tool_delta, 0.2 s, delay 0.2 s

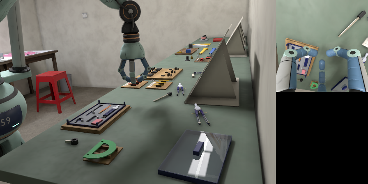R -29 224 895, -1 100 0, 83 1 -55, 26, tips 0 -21 133, 18 11 133, -18 11 133. Base. Camera 316, -2 28 96, 100 7 0

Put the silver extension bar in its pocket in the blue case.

R596549504499501520499i500500500m500500500 B500500500
